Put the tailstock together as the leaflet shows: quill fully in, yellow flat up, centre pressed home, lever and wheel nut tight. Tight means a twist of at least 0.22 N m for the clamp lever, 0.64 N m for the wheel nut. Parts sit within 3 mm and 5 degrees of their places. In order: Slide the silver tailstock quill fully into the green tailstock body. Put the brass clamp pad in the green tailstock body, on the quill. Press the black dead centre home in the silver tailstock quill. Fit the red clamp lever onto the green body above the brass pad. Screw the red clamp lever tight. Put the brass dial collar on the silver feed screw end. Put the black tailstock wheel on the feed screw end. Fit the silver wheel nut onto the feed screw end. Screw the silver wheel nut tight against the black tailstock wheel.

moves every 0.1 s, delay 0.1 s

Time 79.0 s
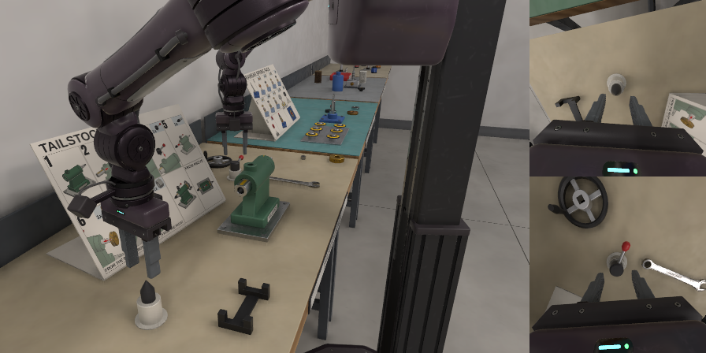C523 R473604549500600500599500511050e520485580 L446599389500600500417500557043e494495344

L502506499
R501502500 L503512498
R500507499 L503516497
R500514499 L502519497
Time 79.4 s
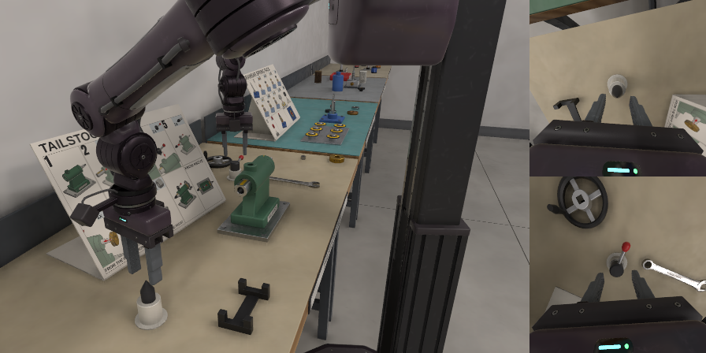C523 R473605549500600500599500511050e520485580 L447603389500600500418501557043e494496345

R500519499 L501520499
R500520499 L501517500501500501500
R500516499 L501512500
R501510500 L501507500
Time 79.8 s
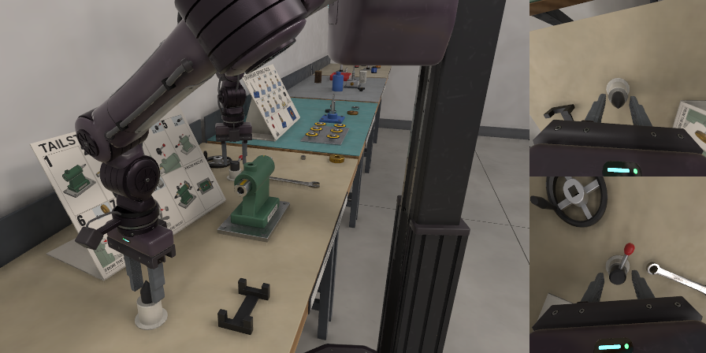C523 R472613549500600500599500511050e516489578 L447611388500600500417500556043e493500347

R502505500 L501504500500500500500
hold
hold
R501499500500501500460 L501499500500500500460
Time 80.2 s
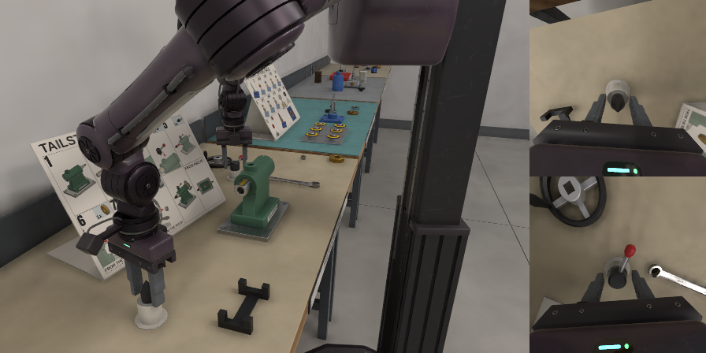C523 R472615549500600500599500511050e515490577 L447613389500600500418500557043e493501348

R501499500500501500460 L501499499500500500460
R501499500500500500460 L501500499500500500460
hold
R501499499500500500460 L501499500500500500464
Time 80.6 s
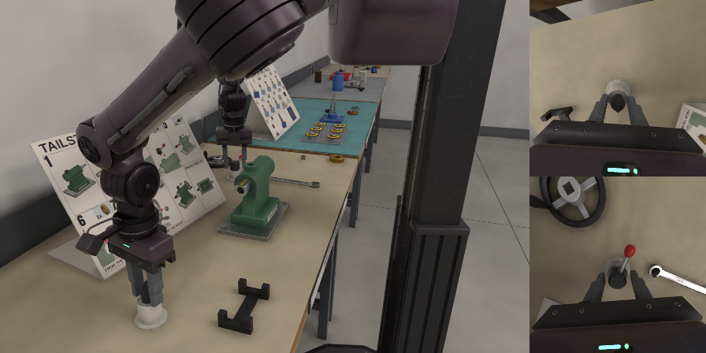C523 R472615549500600500599500510038e515490577 L447613388500600500418500557028e493501348

R501500499500500500469 L501499500
R501499499
R501497499 L501497500
R501494500 L501494500
R501488500 L501487499
